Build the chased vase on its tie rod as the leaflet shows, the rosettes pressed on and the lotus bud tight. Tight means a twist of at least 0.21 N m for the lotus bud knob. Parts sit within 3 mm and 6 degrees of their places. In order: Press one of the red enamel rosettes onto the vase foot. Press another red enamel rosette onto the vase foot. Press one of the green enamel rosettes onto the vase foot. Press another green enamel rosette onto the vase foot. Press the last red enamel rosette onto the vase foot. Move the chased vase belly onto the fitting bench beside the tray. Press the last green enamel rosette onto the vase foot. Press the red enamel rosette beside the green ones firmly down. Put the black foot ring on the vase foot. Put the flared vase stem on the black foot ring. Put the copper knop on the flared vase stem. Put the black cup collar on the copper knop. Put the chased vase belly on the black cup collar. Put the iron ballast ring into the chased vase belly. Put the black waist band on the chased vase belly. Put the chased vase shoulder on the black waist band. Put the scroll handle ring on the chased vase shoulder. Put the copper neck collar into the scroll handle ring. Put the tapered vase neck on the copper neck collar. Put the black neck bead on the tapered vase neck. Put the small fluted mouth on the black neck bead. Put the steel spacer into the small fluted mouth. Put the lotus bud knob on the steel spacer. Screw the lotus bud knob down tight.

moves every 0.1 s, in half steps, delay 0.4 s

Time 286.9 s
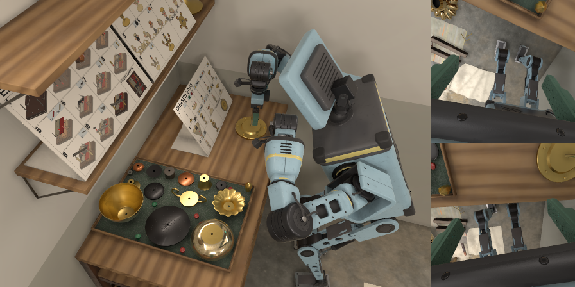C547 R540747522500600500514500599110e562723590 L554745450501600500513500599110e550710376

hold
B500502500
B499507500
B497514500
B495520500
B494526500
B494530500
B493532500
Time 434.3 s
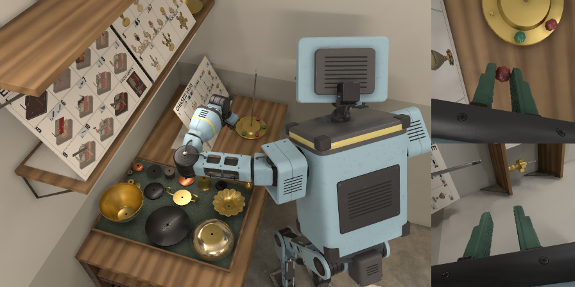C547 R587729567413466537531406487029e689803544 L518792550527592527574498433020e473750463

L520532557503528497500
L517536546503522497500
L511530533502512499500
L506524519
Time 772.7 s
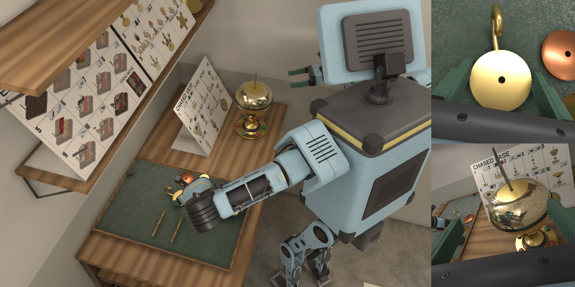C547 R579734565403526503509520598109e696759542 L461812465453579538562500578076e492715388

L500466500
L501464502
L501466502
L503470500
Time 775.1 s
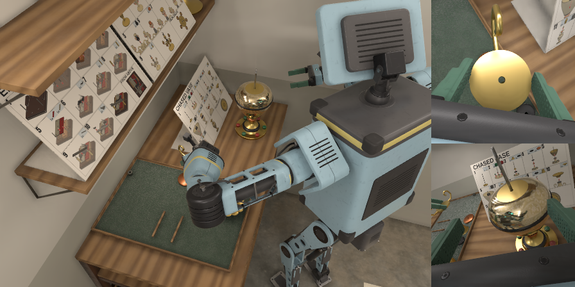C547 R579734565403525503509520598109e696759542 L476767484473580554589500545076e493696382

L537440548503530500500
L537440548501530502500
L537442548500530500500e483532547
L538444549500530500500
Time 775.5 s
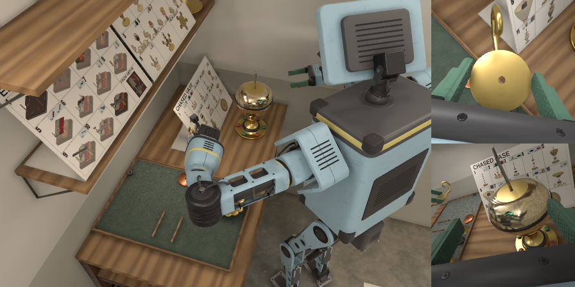C547 R579734565403525503509520598109e696759542 L484754495486580559597499524076e491701386

L537444548500530500500
L539448548500528500500
L541450549500528500500
L542454551500530500500
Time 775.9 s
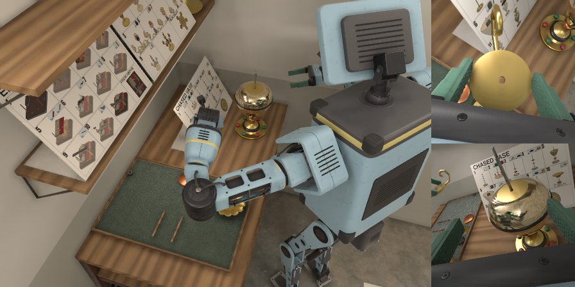C547 R579734565403525503509520598109e696759542 L492741505499579561600500502076e488708395

L542458551500530500500
L542462551502530499500
L545466551502530499500
L546470553501528502500
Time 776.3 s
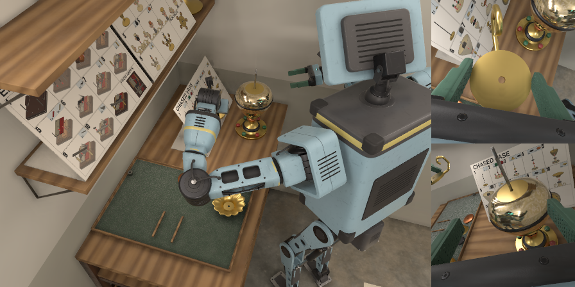C547 R579734565403526503509520598109e696759542 L501730516513580559598500479076e485714412

L550472554501528502500
L553474554500528500500
L557474556500530500500
L561476558502530499500e521484585
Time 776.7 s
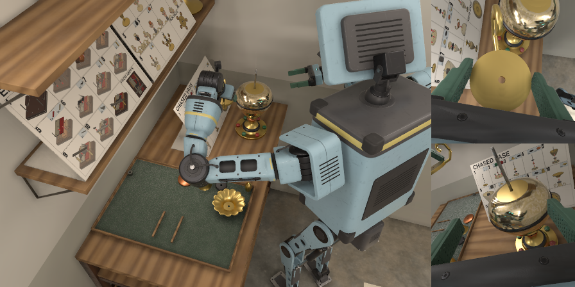C547 R579734565403526503509520598109e696759542 L511723527526580555591500458076e485716430

L561480558502528499500
L558480560500528500500
L557484562501530502500
L551490564501528502500
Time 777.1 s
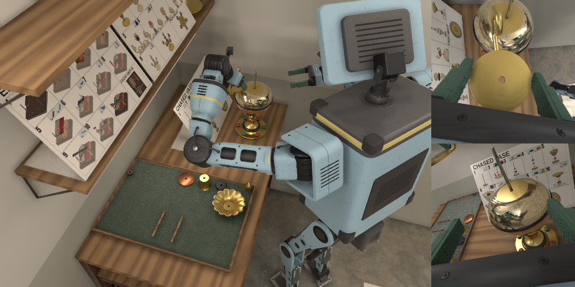C547 R579734565403526503509520598109e696759542 L522718538536580548580500440076e487715445

L547500568500522500500
L542506572502514499500
L534512566502510499500
L526516554501506502500
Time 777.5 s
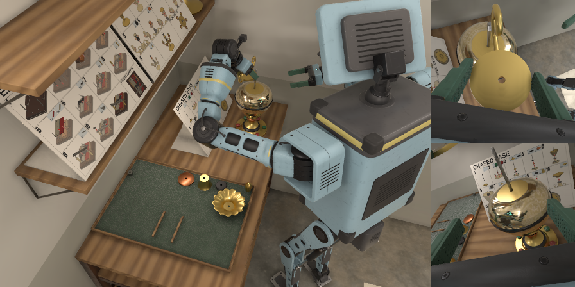C547 R579734565403526503509520598109e696759542 L535714553547580538563500422076e497711467

L516516536501504502500
L509516522
L502510509
hold
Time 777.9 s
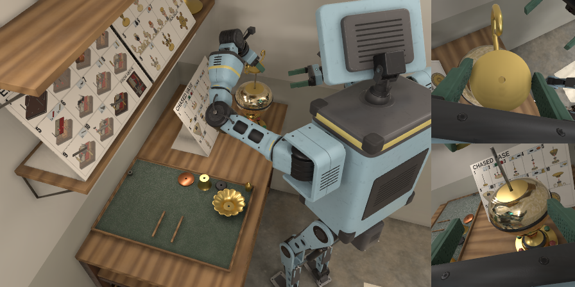C547 R579734565403526503509520598109e696759542 L543717567551580533555500417076e507708480

L500500500
hold
hold
hold
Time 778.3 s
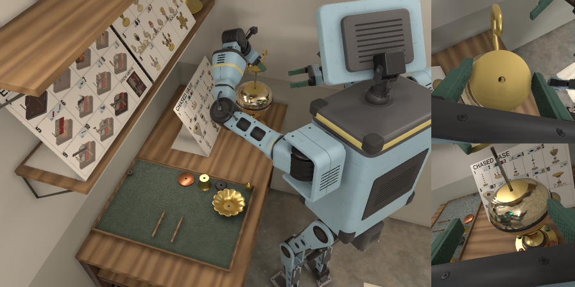C547 R579734565403525503509520598109e696759542 L544719570551580533555500416076e509708482

hold
L500500500
L501502502
L501504502
hold
L500502500
L498502501
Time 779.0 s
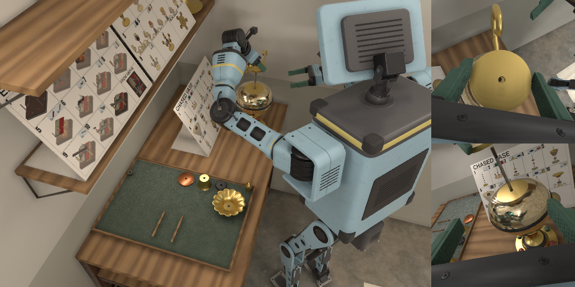C547 R579734565403525503509520598109e696759542 L545720571551580533555500416076e509709483

L500502503
L501500502
hold
hold
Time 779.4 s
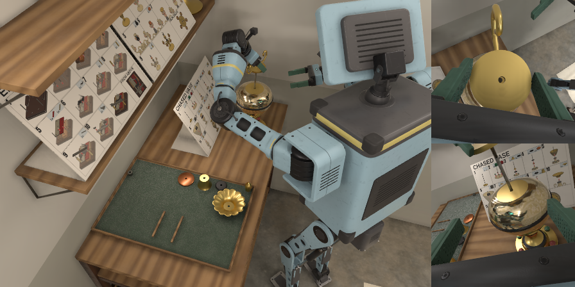C547 R579734565403525503509520598109e696759542 L545721571551580533555500416076e509709483

hold
L499500498
L500502500
L500502500
L500502500
L500502500
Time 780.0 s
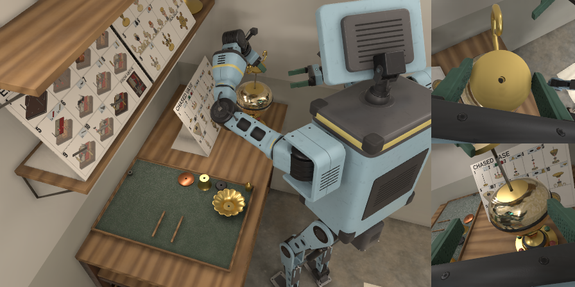C547 R579734565403525503509520598109e696759542 L545721571551580533555500416076e509709483

L502502499
L502502499
L499502498
L499504498
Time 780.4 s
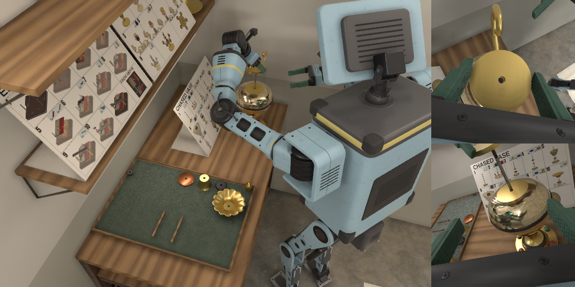C547 R579734565403525503509520598109e696759542 L545721571551580533555500416076e509710483

L500504500
L500504500
hold
L500504500
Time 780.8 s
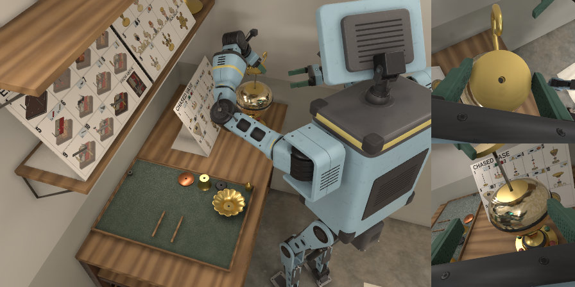C547 R579734565403525503509520598109e696759542 L545722571551580533555500416076e509710482

L500504500
L500506500
L500508500
L502510499
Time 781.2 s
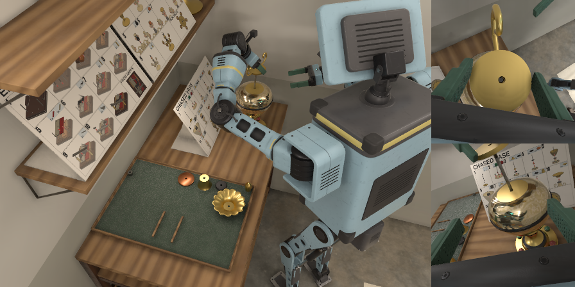C547 R579734565403525503509520598109e696759542 L545723571551580533555500416076e509711482

L502510499
L499510498
L500496500
hold
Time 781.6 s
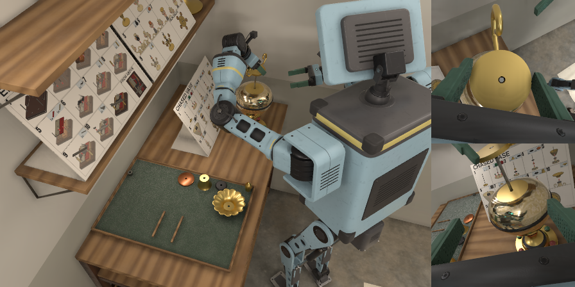C547 R579734565403525503509520598109e696759542 L545725571551580533555500416076e509712482

hold
hold
hold
hold
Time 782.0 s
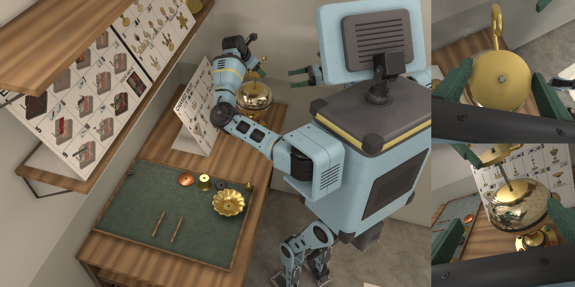C547 R579734565403526503509520598109e696759542 L545725571551579533555500416076e509712482

L500500497
L499504498
L500512500
L500518500
L502522499
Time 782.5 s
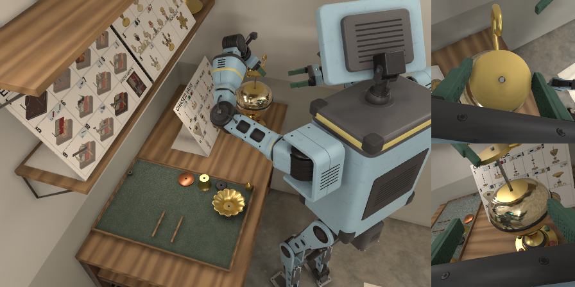C547 R579734565403525503509520598109e696759542 L545725571551580533555500416076e509712482

L500528500
L500532500
L500532500
L500532500
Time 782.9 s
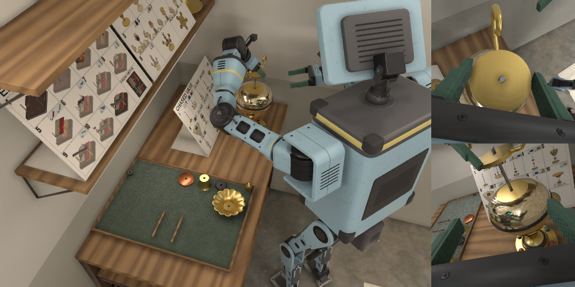C547 R579734565403526503509520598109e696759542 L545729571551580533555500416076e509714481

L500532500
L500534497
L500532497
L502530499
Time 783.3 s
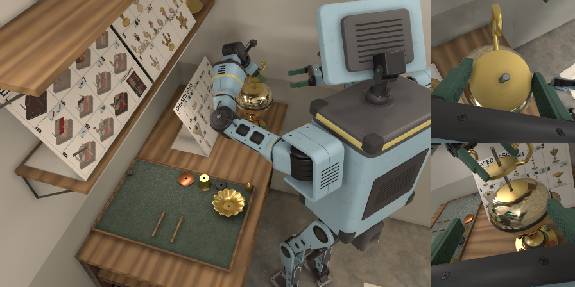C547 R579734565403526503509520598109e696759542 L545735571551580533555500416076e509718480

L502526499
L502520499
L502514499
L502508499
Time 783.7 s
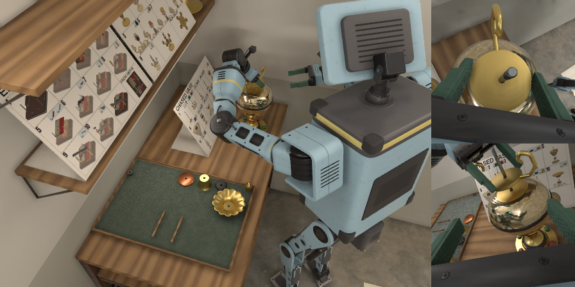C547 R579734565403526503509520598109e696759542 L545743571551579534555500417076e509723479

hold
L502500499
hold
hold
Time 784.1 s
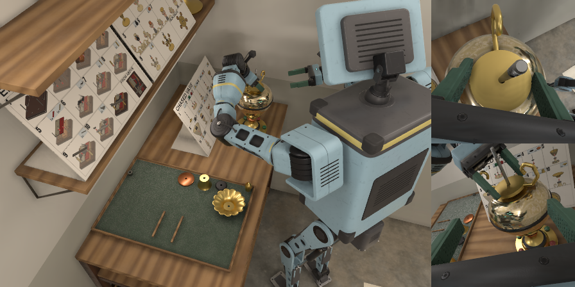C547 R579734565403526503509520598109e696759542 L545747571551580533555500416076e509724478

hold
L502500499
hold
L502502499
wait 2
L502500499
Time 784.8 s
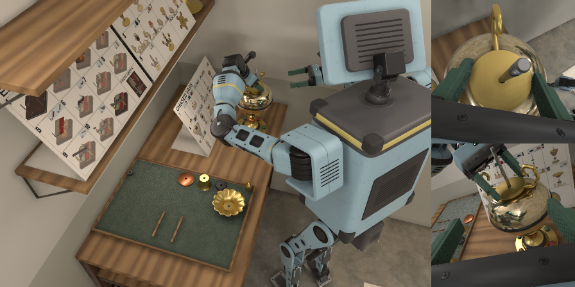C547 R579734565403526503509520598109e696759542 L545748571551580533555500416076e509725478

L502502499
hold
L502502499
hold
hold
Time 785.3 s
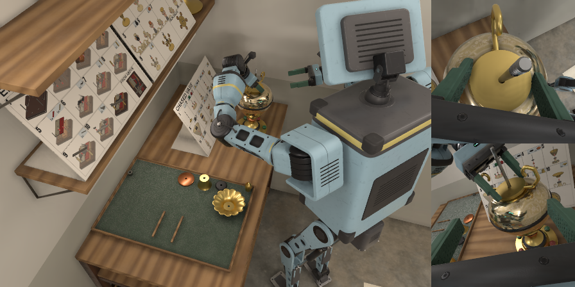C547 R579734565403526503509520598109e696759542 L545748571551580533555500416076e510725478

L502500499
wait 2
L502502499499500498514
hold
L500500500
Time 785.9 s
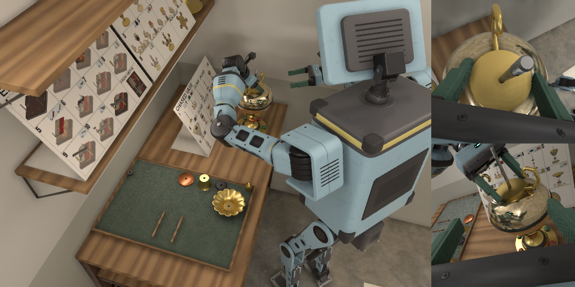C547 R579734565403526503509520598109e696759542 L545749571551580533555500416076e510725478

L498500501
hold
hold
hold
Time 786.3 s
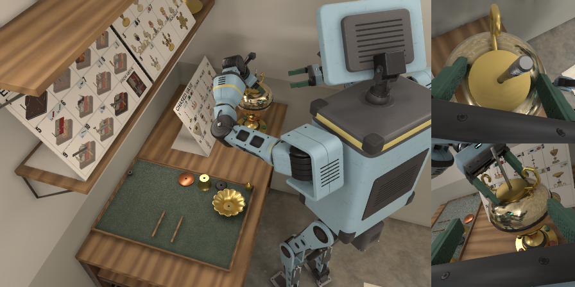C547 R579734565403525503509520598109e696759542 L545749571551579533555499416090e510725478

L495492497
L489480494
L481462487
L474446483
L463432479
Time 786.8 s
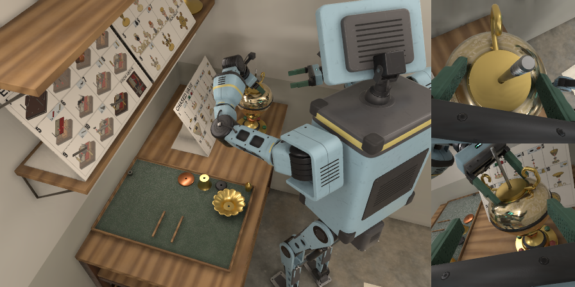C547 R579734565403525503509520598109e696759542 L545748571551579533555499416090e510725478

L459426475
L459442469500498500500
L464472459500496500503
L468498443498492501500
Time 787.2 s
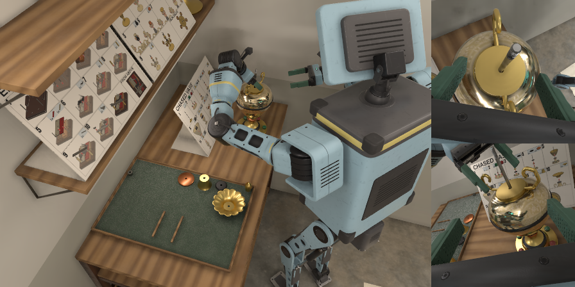C547 R579734565403525503509520598109e696759542 L539737567551579533555499417090e506720476

L469508429498490501495
L471514419498488501500e456520416
L473520412497488500500
L472524413499490498500
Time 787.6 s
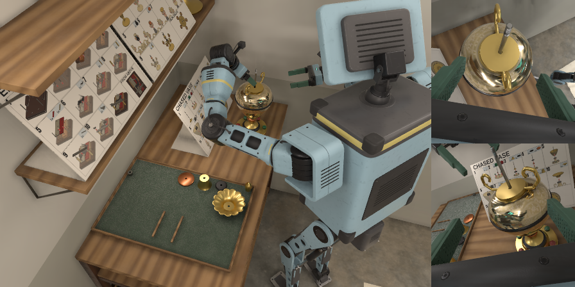C547 R579734565403526503509520598109e696759542 L531730558549580535558500419093e500719469

L470526417499490498500
L468526424500492500500
L465530430498496501503
L463534434
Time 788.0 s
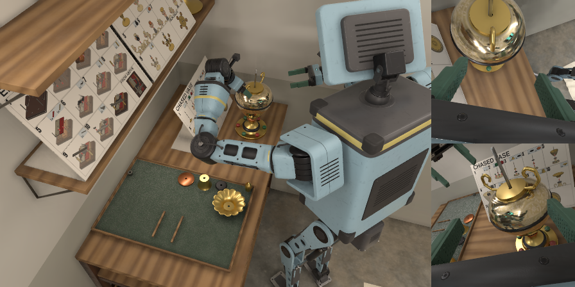C547 R579734565403525503509520598109e696759542 L525734539546580539565499424089e491723449

L461538438499498498494
L457544439
L451548439500498500495
L450550443
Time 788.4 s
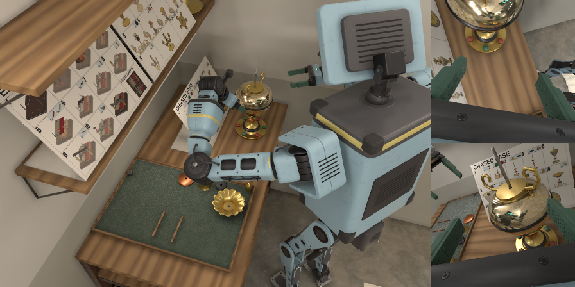C547 R579734565403525503509520598109e696759542 L517740524544581540568499427092e487725430

L450554446500498500500e503480431
L449556449
L448554450
L448556453500498500503
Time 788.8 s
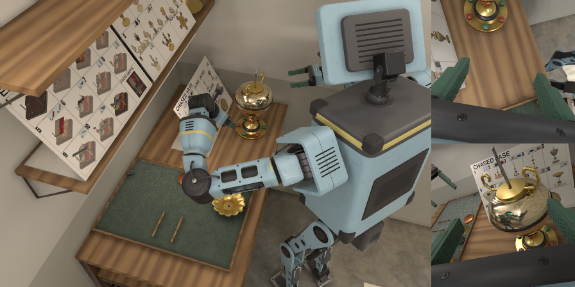C547 R579734565403525503509520598109e696759542 L507750511543580541569499428085e487724413

L448554456
L446552457498498501494
L442550461498498501500
L434550462
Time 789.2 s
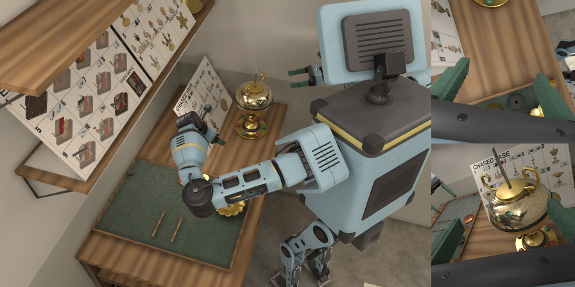C547 R579734565403526503509520598109e696759542 L496763500543580542570499429088e488720401

L426550464
L421550465
L418552468
L422554472
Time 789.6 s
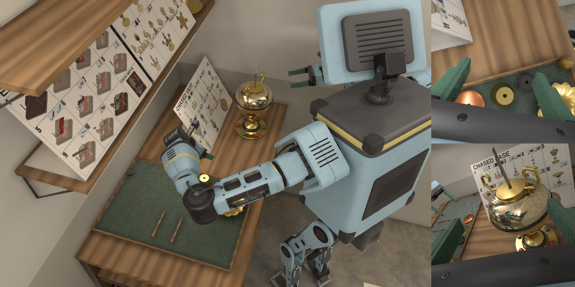C547 R579734565403525503509520598109e696759542 L485772492542580542571499430082e489719397

L431554476
L449556481
L467558489
L491556502
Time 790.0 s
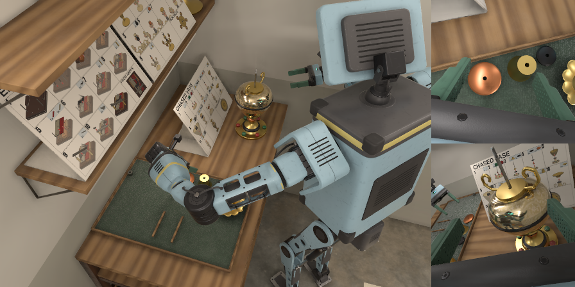C547 R579734565403526503509520598109e696759542 L466785483542580542571499430082e490726401

L512548516e504520520
L520538523
L517528520
L512518511
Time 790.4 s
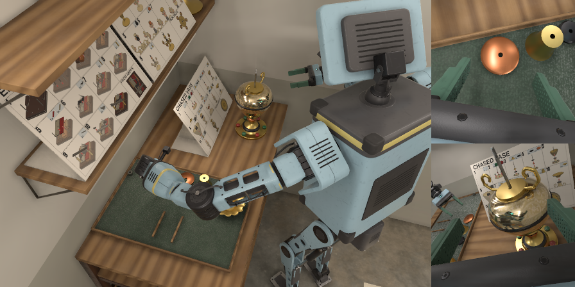C547 R579734565403526503509520598109e696759542 L458797481543580542571499430082e491733408

hold
hold
hold
L501502502
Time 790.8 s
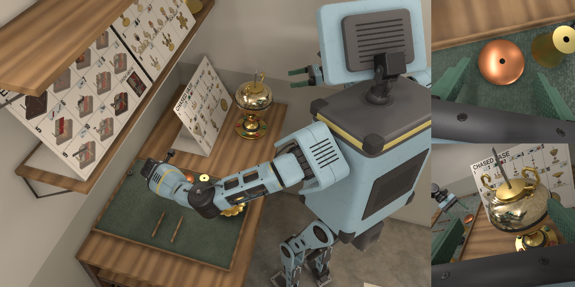C547 R579734565403526503509520598109e696759542 L462804485542581542571499430082e492736411

L503504503
L505506503
L507508505
L505508506
L505508506
L505508506
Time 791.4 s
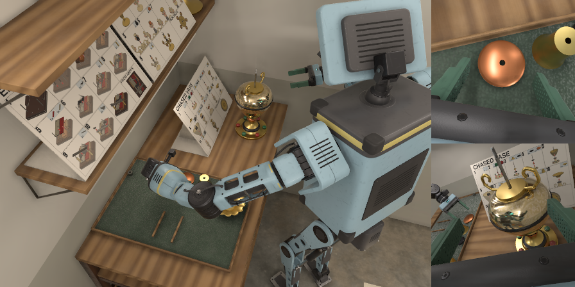C547 R579734565403525503509520598109e696759542 L462804485542581542571499430082e492736411

L505510506
L504510505500498500500
L504508505
L505508506
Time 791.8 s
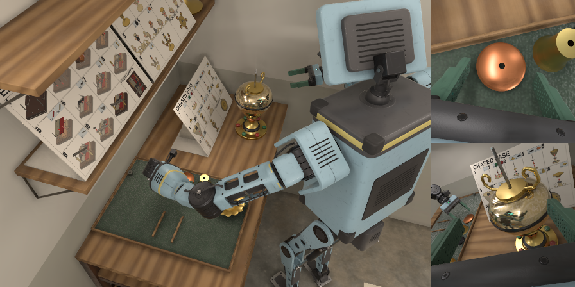C547 R579734565403525503509520598109e696759542 L464806486542581542571499430082e492737412

L505510506
L504510505
L504510505
L505510503
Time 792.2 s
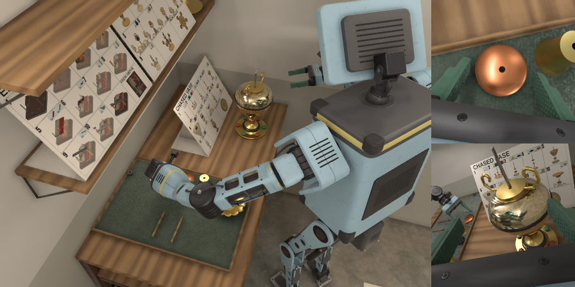C547 R579734565403525503509520598109e696759542 L465808487542581542572499430082e493738412

L505508503
L504506505
hold
hold
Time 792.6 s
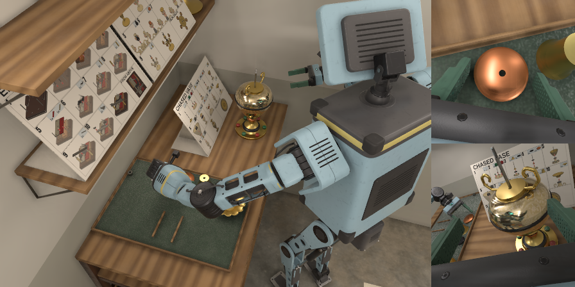C547 R579734565403525503509520598109e696759542 L466810489542581542572499430082e493739413

L500500500500500500460
L500500500500500500460
L500500500500500500460
L500500500500500500490
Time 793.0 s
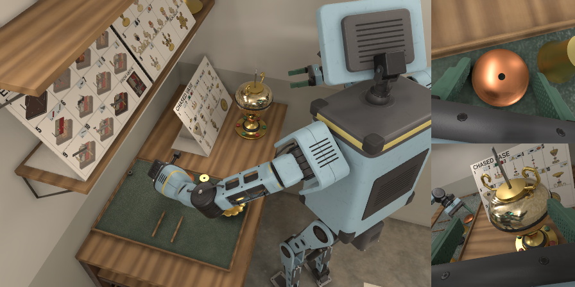C547 R579734565403525503509520598109e696759542 L466811489542581542572499430082e494740414

L500500500500500500490
L500500500500500500490
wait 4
L500494500
L500490500
L500482500
L502476499
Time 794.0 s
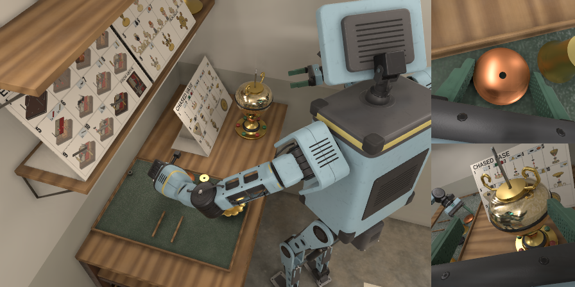C547 R579734565403525503509520598109e696759542 L466811489542581542572499430072e494740414

L502470499
L502468499
L500466497
L500466497502500499500
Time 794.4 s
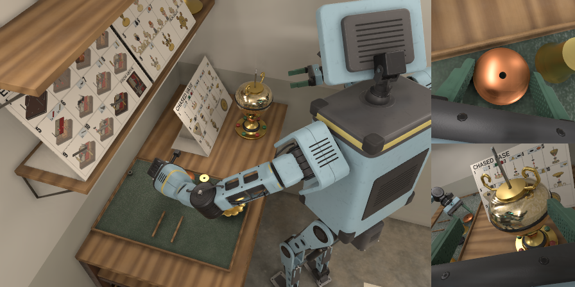C547 R579734565403525503509520598109e696759542 L466808489541581542572499430072e493738412

L500470497
L503474497
L502482499e493484492
L500488497
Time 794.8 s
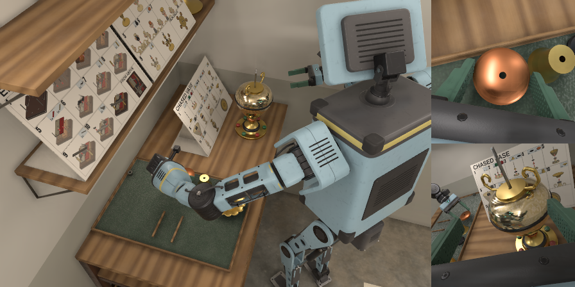C547 R579734565403525503509520598109e696759542 L467801489542580542572499430072e492735409

L500494500
hold
hold
hold
